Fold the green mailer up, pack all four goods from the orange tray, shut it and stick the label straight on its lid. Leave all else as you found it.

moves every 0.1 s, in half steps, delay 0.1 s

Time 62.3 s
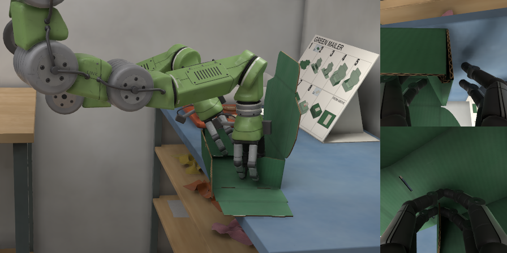C516 R544632606510600500537496593000t518492645i518507644m482503643r482485644e470573568 L534628653552585502495500600066t519538647i518456646m482461647r482538646e428596645

Rm500514503r500495503 Lt500495500m500505500r500495500
Rt500495501m500504500r500497501 Lt500495500i500501500m500505500r500495500
Lt500495500i500501500m500506500r500495500
Rt500496501r500499500 Lt500495500i500501500m500506500r500495500
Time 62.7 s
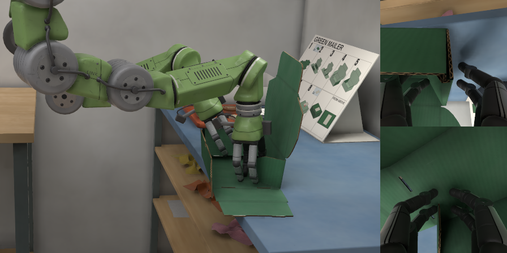C516 R544632606510600500537496593020t518482646i518519646m482521647r482480648e470573568 L534628653552585502495501600060t519532647i518456647m482467647r482532647e427596645

Rm500499500r500501499 Lt500495500m500506500r500495500
Lt500495500m500501499r500495500
Rr500502499 Lt500495500r500495500
Lt500495500r500495500
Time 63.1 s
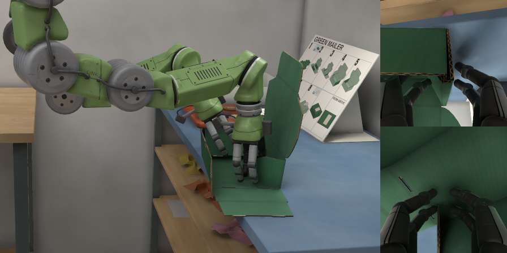C516 R544632606509600500537496593021t518482646i518519646m482520647r482480647e470573568 L534628653552585502495500600054t519526647i518456647m482469647r482527647e427596645

Rt500496501 Lt500495500r500495500
Rr500502499 Lt500495500m500501500r500495500
Lt500495500m500500501r500495500
Rr500502499 Lt500495500m500500501r500495500
